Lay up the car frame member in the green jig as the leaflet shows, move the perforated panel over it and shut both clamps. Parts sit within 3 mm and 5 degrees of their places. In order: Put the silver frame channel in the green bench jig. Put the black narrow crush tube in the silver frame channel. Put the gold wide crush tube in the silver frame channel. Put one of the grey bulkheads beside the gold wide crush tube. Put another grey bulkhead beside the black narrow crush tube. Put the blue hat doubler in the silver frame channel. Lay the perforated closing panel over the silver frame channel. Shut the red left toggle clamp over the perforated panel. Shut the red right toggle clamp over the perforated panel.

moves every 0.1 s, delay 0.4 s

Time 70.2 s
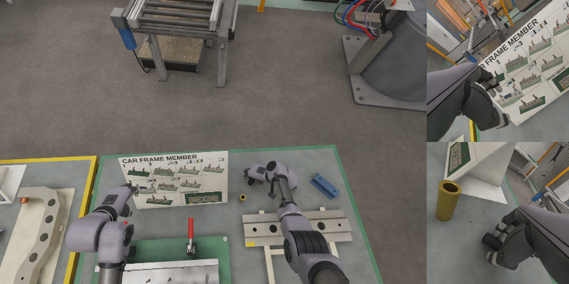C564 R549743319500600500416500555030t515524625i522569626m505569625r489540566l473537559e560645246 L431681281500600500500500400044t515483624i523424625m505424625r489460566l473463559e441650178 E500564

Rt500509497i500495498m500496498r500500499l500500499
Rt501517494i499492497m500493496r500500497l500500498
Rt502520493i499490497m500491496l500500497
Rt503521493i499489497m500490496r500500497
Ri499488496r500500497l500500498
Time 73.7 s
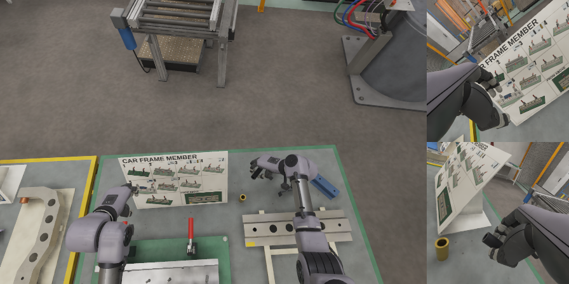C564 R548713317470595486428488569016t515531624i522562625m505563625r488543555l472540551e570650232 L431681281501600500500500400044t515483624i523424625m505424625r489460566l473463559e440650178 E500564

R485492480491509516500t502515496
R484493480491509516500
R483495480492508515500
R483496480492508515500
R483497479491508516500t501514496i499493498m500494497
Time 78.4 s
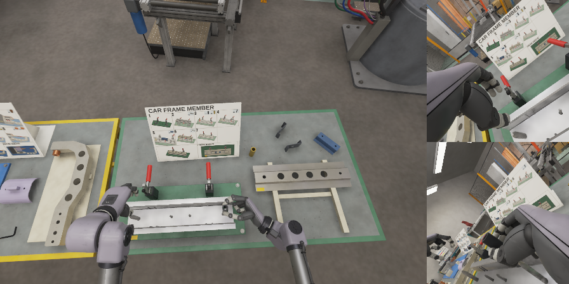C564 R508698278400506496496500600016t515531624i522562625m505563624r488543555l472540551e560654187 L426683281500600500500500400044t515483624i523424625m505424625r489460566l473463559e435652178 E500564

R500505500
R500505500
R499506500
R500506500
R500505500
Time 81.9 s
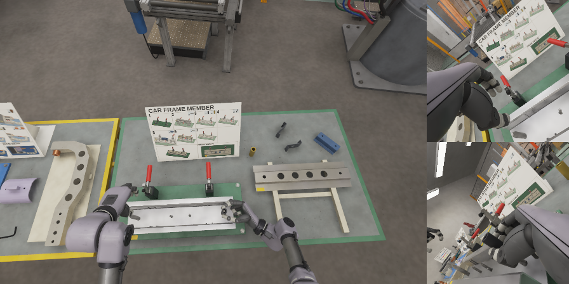C564 R508719278400501496496500600016t515532624i522562625m505563625r488543555l472540551e559656208 L426683281500600500500500400044t515483624i523424625m505424625r489460566l473463559e435652178 E500564

Rt502511496i500494498m500495498
Rt500503499i500498499m500499499
Rt500499500i500501500m500501500
hold
Ri500501500m500501500
Rt500499500i500501500m500501500
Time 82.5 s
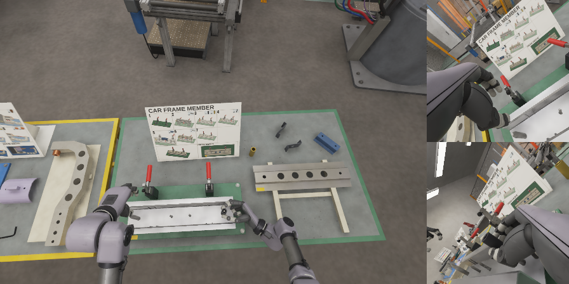C564 R508719278400501496496500600016t515531624i522562625m505563625r488543555l472540551e559656208 L426683281500600500500500400044t515483624i523424625m505424625r489460566l473463559e435652178 E500564

Rt500497500i500504500m500503500
Rt500493500i501507500m500507500r500498503l500499503
Rt500491500i501509500m500509500r500499505l501498505
Rt500492500r500499505l501498507
Rr500499506
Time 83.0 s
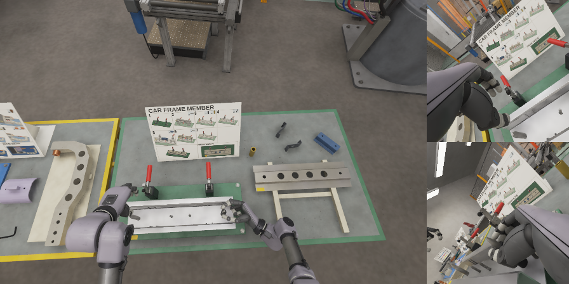C564 R508719278400501496496500600020t515530624i522564625m505565625r488543555l472540551e559656208 L426683281500600500500500400044t515483624i523424625m505424625r489460566l473463559e435652178 E500564

Rr500499505l500500504
Ri500501500r500499504l500500502
hold
Rr500499501
Rr500499501
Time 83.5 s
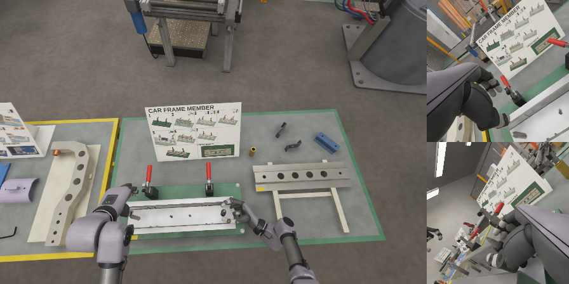C564 R508719278400501496496500600039t515520624i523574625m505574625r489541562l473538558e559656208 L426683281500600500500500400044t515483624i523424625m505424625r489460566l473463559e435652178 E500564

hold
R501500500
R502497500
R504495500
R506492500
R507489501
R509485501
R512483500
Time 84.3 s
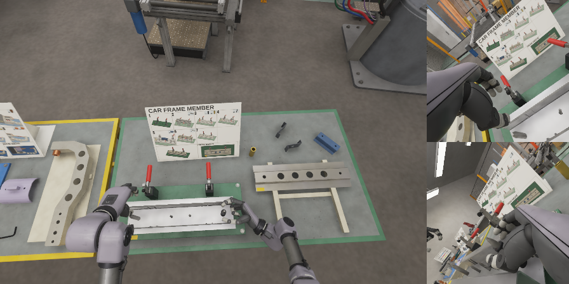C564 R509718278400501496496500600040t515519624i523574625m505574625r489540566l473538559e560656207 L426683281500600500500500400044t515483624i523424625m505424625r489460566l473463559e435652178 E500564

R513483501
R513483503501499498500
R513483506503498492500
R514483508504496486500
R514487511505495483500
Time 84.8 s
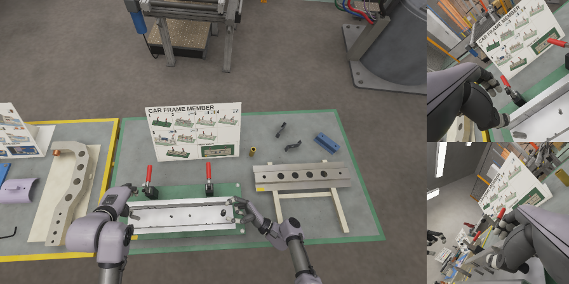C564 R514712278400502495495500600040t515519624i523574625m505574625r489540566l473538559e564655199 L426683281500600500500500400044t515483624i523424625m505424625r489460566l473463559e435652178 E500564

R513490514506495483500
R512493516506496484500
R512495518506495483500
R511497519506495482500
R509498519506495482500
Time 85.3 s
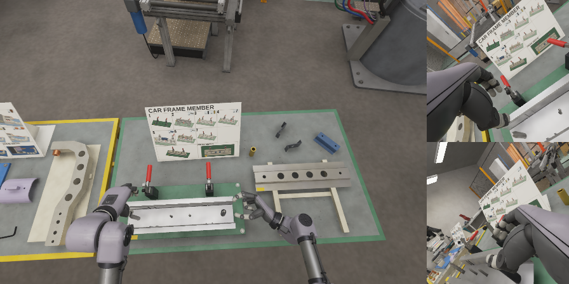C564 R526699276403522489488496599040t515519624i523574625m505574625r489540566l473538559e576648189 L432677275501600500500500400044t515483624i523424625m505424625r489460566l473463559e441646172 E500564

R509499519506495482500
R509500518505495483500
R509500518505496483500
R509500518506496482500
R508500518506495482500
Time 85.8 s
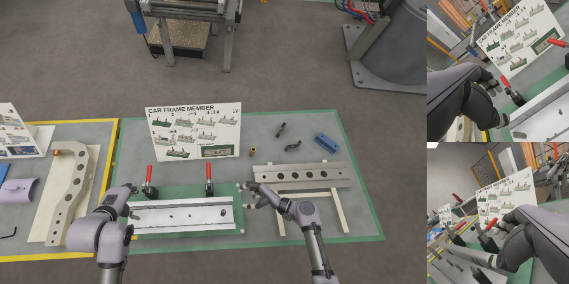C564 R527704291416553486478490597040t515519624i523574625m505574625r489540566l473538559e569654199 L426683281500600500500500400044t515483624i523424625m505424625r489460566l473463559e435652178 E500564

R509500518506495483500
R509499519506495483500
R509500518505495482500
R508500518505495482500
R508501518506495482500
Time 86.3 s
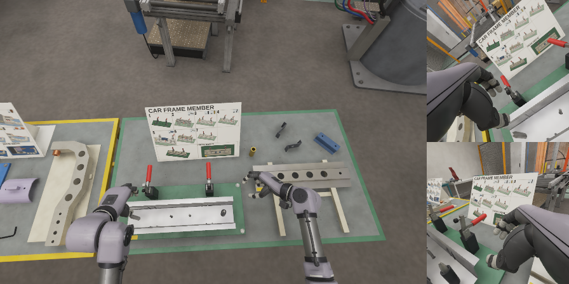C564 R533705300438577486466490594040t515519624i523574625m505574625r489540566l473538559e564656207 L426683281500600500500500400044t515483624i523424625m505424625r489460566l473463559e435652178 E500564

R508501518506495482500
R508501517505495482500
R508501516505496483500
R507502514505496485500
R506501513504496487500
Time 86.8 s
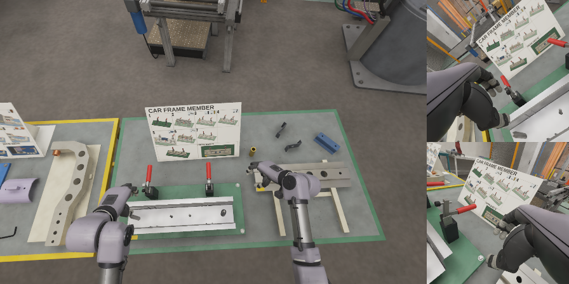C564 R539706310466594491455493589040t515519624i523574625m505574625r489540566l473538559e556656215 L426683281500600500500500400044t515483624i523424625m505424625r489460566l473463559e435652178 E500564

R505501511503497489500
R504500508503498492500
R502501505502498494500
hold
hold
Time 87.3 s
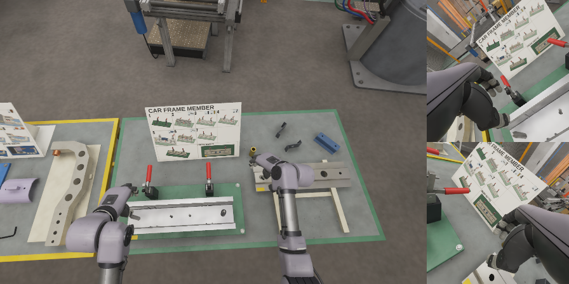C564 R543707318493600497447499585040t515519624i523574625m505574625r489540566l473538559e549655222 L426683281500600500500500400044t515483624i523424625m505424625r489460566l473463559e435652178 E500564

hold
hold
B506500500
B518499500
B534498500
B548497500
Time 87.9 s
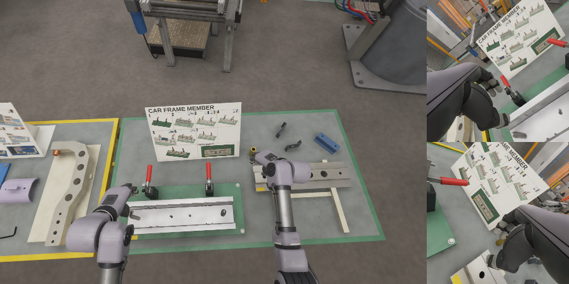C564 R545707320500600499446501584040t515519624i523574625m505574625r489540566l473538559e548655223 L426683281500600500500500400044t515483624i523424625m505424625r489460566l473463559e435652178 E500564

B555497500
R500499501 B554497500
B546498500
B532498500
B516499500
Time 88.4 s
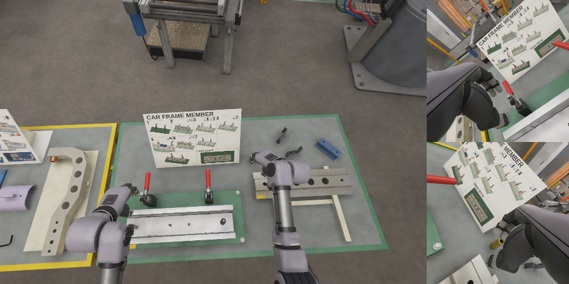C564 R547707325500600499445500584040t515519624i523574625m505574625r489540566l473538559e551654230 L429683285500600500500500400044t515483624i523424625m505424625r489460566l473463559e438651186 E500564

hold
hold
hold
hold
hold
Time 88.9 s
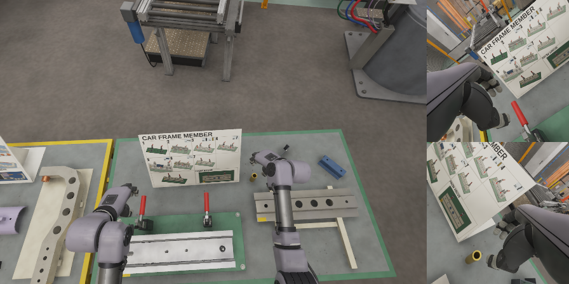C564 R549704317500600499445501584040t515519624i523574625m505574625r489540566l473538559e553652219 L431680277500600500500500400044t515483624i523424625m505424625r489460566l473463559e440649174 E500564

hold
R500503500
R500506500
R500510500
R499513500
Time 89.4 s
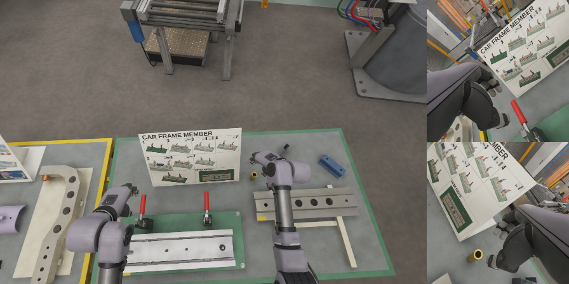C565 R549704317500600499445501584040t515519624i523574625m505574625r489540566l473538559e553652219 L431680276500600500500500400044t515483624i523424625m505424625r489460566l473463559e440649174 E500564

R499517500
R499520500
R500521500
R500521500501500500500
R500522500
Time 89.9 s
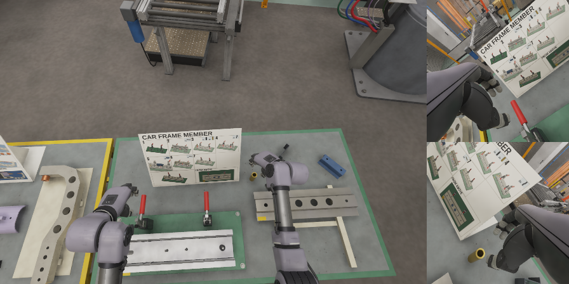C565 R548710317500600499445501584040t515519624i523574625m505574625r489540566l473538559e553652219 L431680276500600500500500400044t515483624i523424625m505424625r489460566l473463559e440649174 E500564

R500521500
R500521500
R499520500
R499519499
R500518499
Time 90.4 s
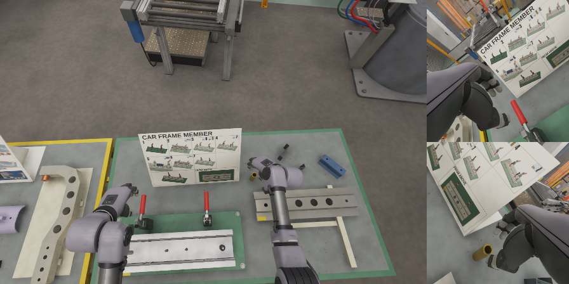C565 R548721317499600500445500583040t515519624i523574625m505574625r489540566l473538559e553651221 L431680276500600500500500400044t515483624i523424625m505424625r489460566l473463559e440649174 E500564

R501516499
R500513500
R500509501
R500507500
hold
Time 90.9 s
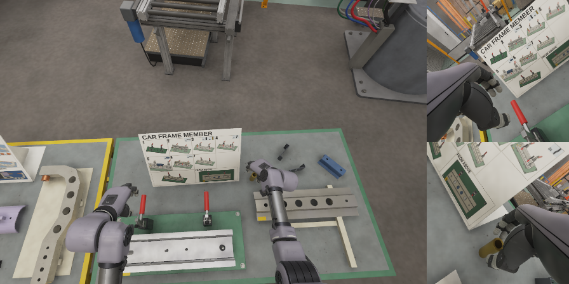C565 R548731316500600500445500583040t515519624i523574625m505574625r489540566l473538559e554650225 L431680276500600500500500400044t515483624i523424625m505424625r489460566l473463559e440649174 E500564

hold
hold
Rt500503500i500497500m500497500
Rt500504500i500496500m500496500
R500500501i500496500m500496500
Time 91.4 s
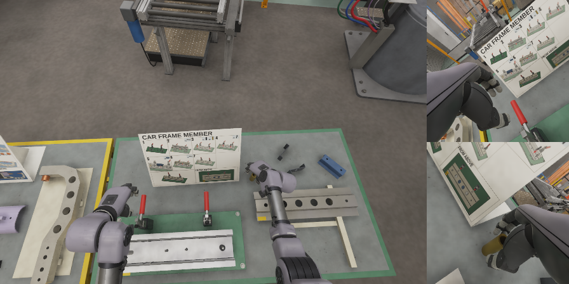C565 R548734316500600500445500583040t515519624i523574625m505574625r489540566l473538559e554650226 L431680276500600500500500400044t515483624i523424625m505424625r489460566l473463559e440649174 E500564

Rt500503500i500496500m500496500
Rt500503500i500496500m500496500
Ri500496500m500496500
Rt500503500i500496500m500496500
Rt500503500i500496500m500496500
Ri500496500m500496500
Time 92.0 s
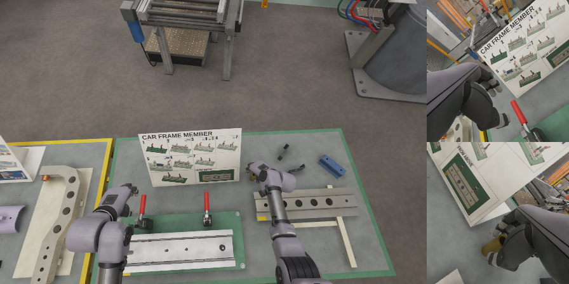C565 R548734317500600500445500583030t515524624i522569625m505568625r489540566l473538559e554650227 L431680276500600500500500400044t515483624i523424625m505424625r489460566l473463559e440649174 E500564

Rt500503500i500496500m500496500
Rt500504500i500498500m500495500
Rt500501500i500499500m500499500
Rt501505499i500498499m500498499r500501498l500500499
Rt501506498i500497499m500498498r500500497l500500497
Rt501508498i500495499m500496498
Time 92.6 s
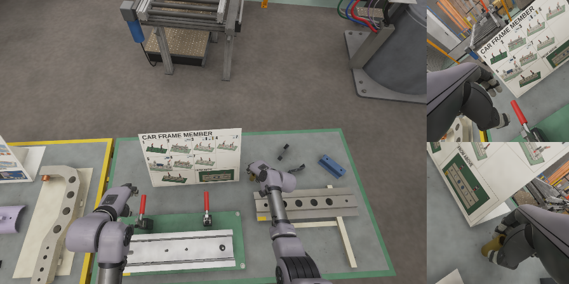C565 R548734317500600500445500583020t515527624i522563625m505562626r489540566l473538559e554650227 L431680276500600500500500400044t515483624i523424625m505424625r489460566l473463559e440649174 E500564

Rr500500497
Rr500500497l500500498
Rl500500498
Rr500500497l500500498
hold
Rr500501498l500501498
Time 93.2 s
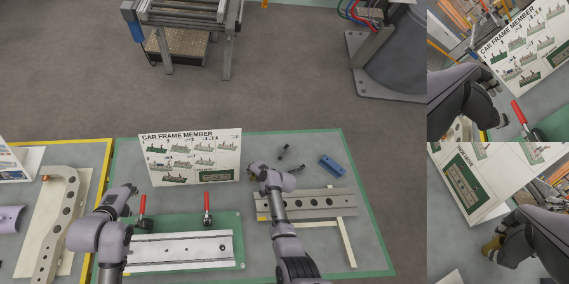C565 R548734317500600500445500583019t515528624i522562625m505562625r489540562l473538556e554650227 L431680276500600500500500400044t515483624i523424625m505424625r489460566l473463559e440649174 E500564

hold
hold
Rt500507499r500501499l500501499
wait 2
R500499500
R500498500
hold
R500499500
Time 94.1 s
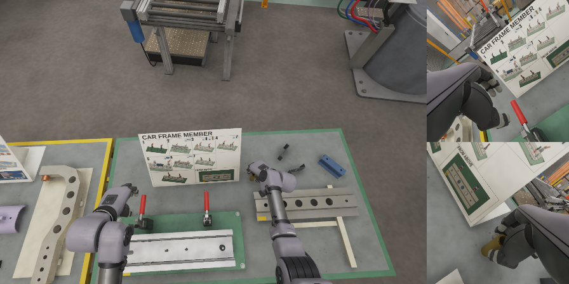C565 R548734317500600500445500583019t515528624i522562625m505562625r488542557l472539552e554650227 L431680276500600500500500400044t515483624i523424625m505424625r489460566l473463559e440649174 E500564

hold
hold
hold
hold
hold
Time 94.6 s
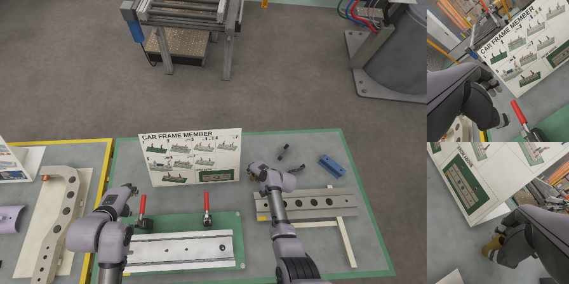C565 R548734317500600500445500583019t515528624i522562625m505562625r488542557l472539552e554650226 L431680276500600500500500400044t515483624i523424625m505424625r489460566l473463559e440649174 E500564

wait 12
R500498500
R500497500
R500496500
R500494500
R500491500
R500488500
R500486500
R500484500
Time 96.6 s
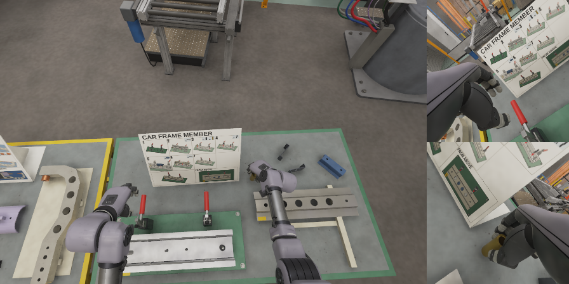C565 R548732317500600500445500583019t515528624i522562625m505562625r488542557l472539552e554650225 L431680276500600500500500400044t515483624i523424625m505424625r489460566l473463559e440649174 E500564

R500483501t501508498m500497500
R500482501
R500480501
R500480500
R500479500
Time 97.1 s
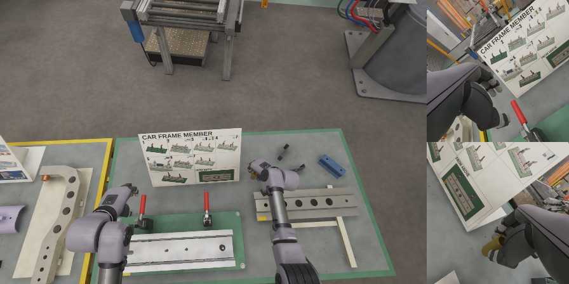C565 R548725316500600500445500584019t515528624i522562625m505562625r488542557l472539552e554651222 L431680276500600500500500400044t515483624i523424625m505424625r489460566l473463559e440649174 E500564

R500479500
R500478501
R500478501
R500478501
R501479500
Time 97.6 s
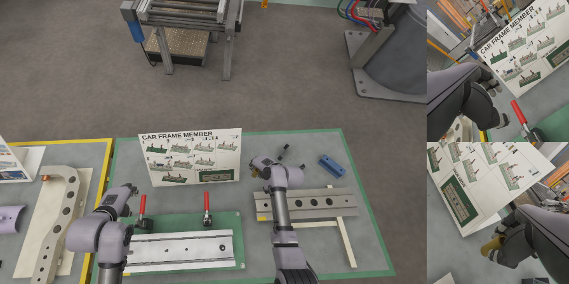C565 R548714317500600500445500584019t515528624i522563626m505562626r488542557l472539552e553652220 L431680276500600500500500400044t515483624i523424625m505424625r489460566l473463559e440649174 E500564

R500480500
R500481500
R499483500
R500484500
R500486500
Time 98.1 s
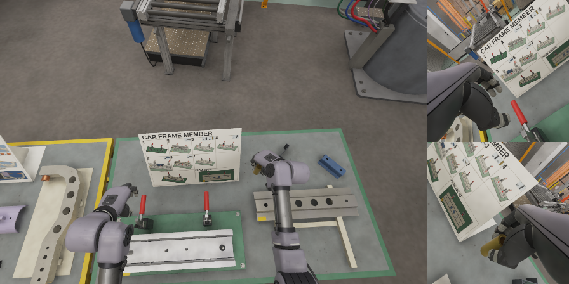C565 R548703317500600500445500584019t515528624i522562626m505562626r488542557l472539552e552652219 L431680276500600500500500400044t515483624i523424625m505424625r489460566l473463559e440649174 E500564

R500488500
R500490500
R500492500
R500494501
hold
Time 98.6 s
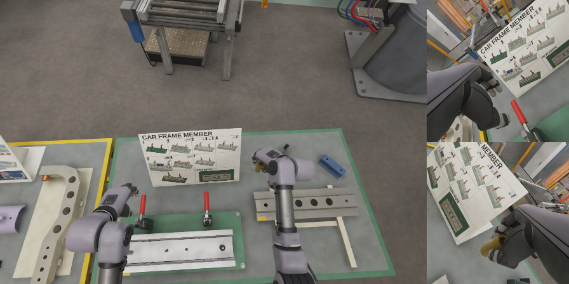C565 R548695317500600500445500584019t515528624i522563626m505562626r488542557l472539552e552652219 L431680276500600500500500400044t515483624i523424625m505424625r489460566l473463559e440649174 E500564

R500498500
R500499500
Rm500496498
hold
B499500500
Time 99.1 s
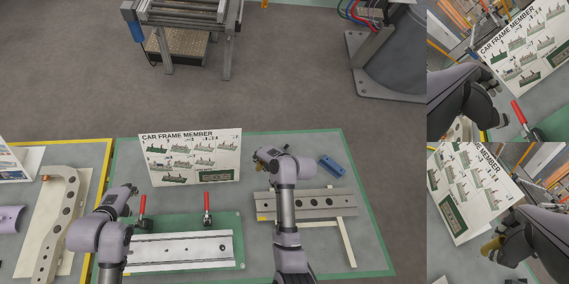C565 R548693317500600500445500583019t515528624i522563626m505562626r488542557l472539552e552652219 L431680276500600500500500400044t515483624i523424625m505424625r489460566l473463559e440649174 E500564

B498503500
B495509500
B491516500
B486522500
B482528500
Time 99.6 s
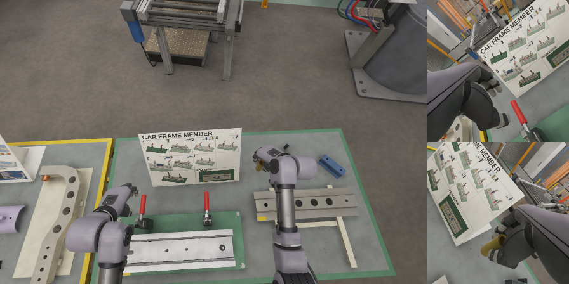C565 R548693316500600500445500583019t515528624i522562626m505562626r488542557l472539552e551652219 L431680276501600500500500400044t515483624i523424625m505424625r489460566l473463559e440649174 E500564

B479533500
B477538500
B473544500
B470549500
B467553500
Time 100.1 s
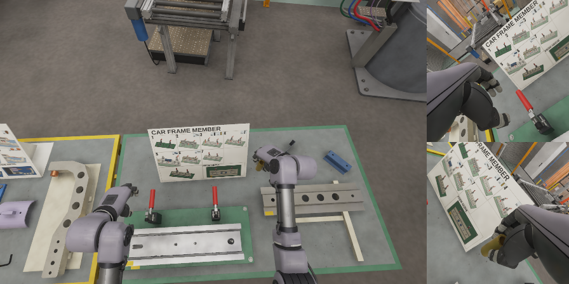C564 R545693318500600500446500584019t515528624i522562626m505562626r488542557l472539552e548651221 L427680279500600500500500400044t515483624i523424625m505424625r489460566l473463559e436649176 E500564

B466556500
B464559500
B463562500
B462562500
B461563500
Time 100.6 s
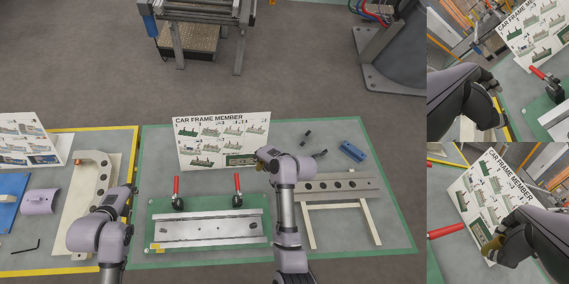C564 R544690314500600500446500584019t515528624i522562626m505562626r488542557l472539552e546648217 L426677275500600500500500400044t515483624i523424625m505424625r489460566l473463559e434646172 E500564

B460564500
B461564500
B461563500
B463561500
B465558500
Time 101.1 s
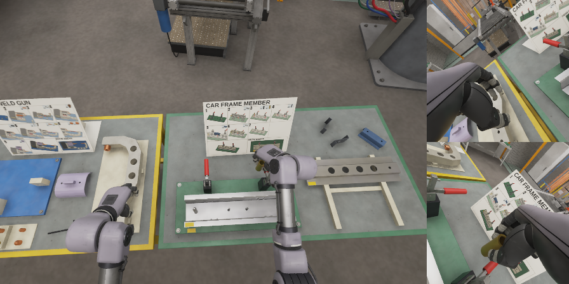C564 R540693314500600500446500584019t515528624i522562626m505562626r488542557l472539552e542652216 L422680275500600500499500400044t515483624i523424625m505424625r489460566l473463559e430649172 E500564

B466556500
B468551500
B471547500
B474544500
B477538501
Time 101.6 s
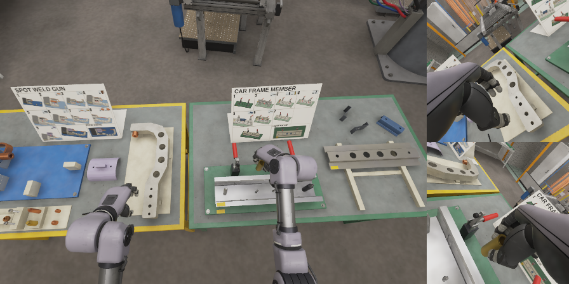C564 R540693316499600500446500584019t515528624i522562626m505562626r488542557l472539552e543652218 L422681277500600500499500400044t515483624i523424625m505424625r489460566l473463559e431649174 E500564

B480532500
B484526500
B487521500
B491514500
B495507500
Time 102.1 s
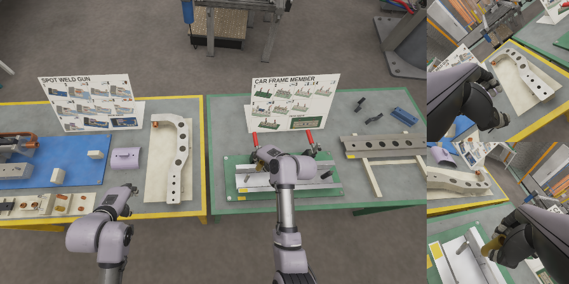C564 R544691318500600500445500584019t515528624i522562626m505562626r488542557l472539552e547650220 L426678278500600500500500400044t515483624i523424625m505424625r489460566l473463559e435647175 E500564

hold
hold
hold
hold
hold
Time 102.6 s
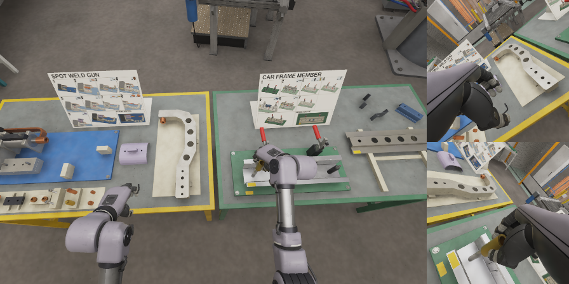C564 R550689316500600500446500584019t515528624i522562626m505562626r488542557l472539552e553648219 L433676277500600500500500400044t515483624i523424625m505424625r489460566l473463559e441645175 E500564

R499501500
R499503501501500500500
R499505501
R499505501501500500500
R499505501
R499505501501500500500
R499505500501500500500
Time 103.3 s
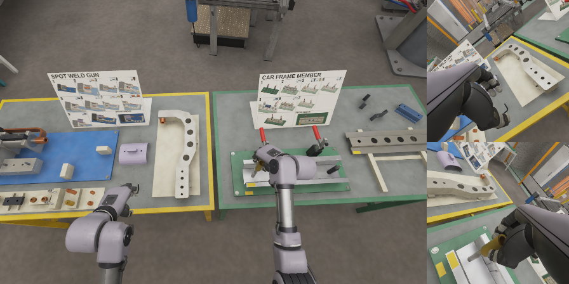C565 R543696319500600501446499584019t515528624i522562626m505562626r488542557l472539552e545654221 L425682279500600500500500400044t515483624i523424625m505424625r489460566l473463559e434651177 E500564

R500505500
R500505500
R501505500
R500505500
R500506500
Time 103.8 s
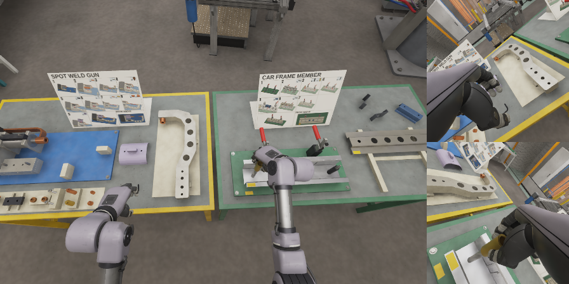C565 R542699319500600502446498584019t515528624i522562626m505562626r488542557l472539552e545654220 L425682279500600500500500400044t515483624i523424625m505424625r489460566l473463559e434651177 E500564

R500505500
R500505500
R500505500
R500506500
R500506500
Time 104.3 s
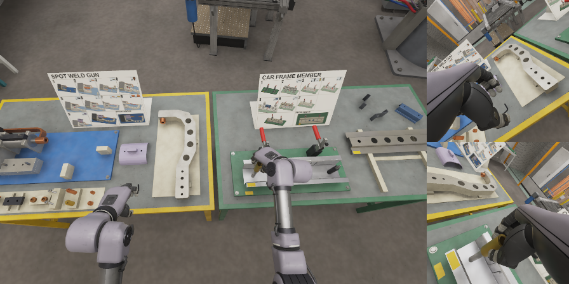C565 R542702319500600502446498584019t515528624i522562626m505562626r488542557l472539552e546654220 L425682279500600500500500400044t515483624i523424625m505424625r489460566l473463559e434651177 E500564

R500506500
R500505501
R500505501
R500505501
R500505500
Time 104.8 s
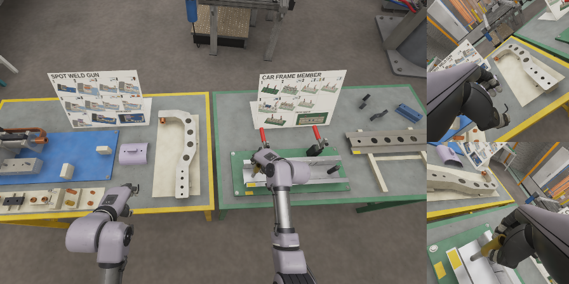C565 R542705319500600502445498584019t515528624i522562626m505562626r488542557l472539552e546654220 L425682279500600500500500400044t515483624i523424625m505424625r489460566l473463559e434651177 E500564

R500505500
R500505500
R500506500
R500505500
R500505500
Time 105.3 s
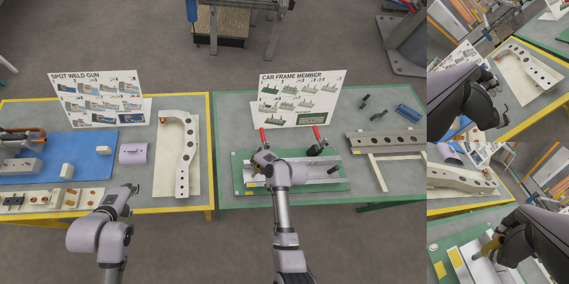C565 R542708320500600502446498584019t515528624i522562626m505562626r488542557l472539552e546654221 L425682279500600500500500400044t515483624i523424625m505424625r489460566l473463559e434651177 E500564

R500506500
R500506500
R500505500
R500505501
R500506501
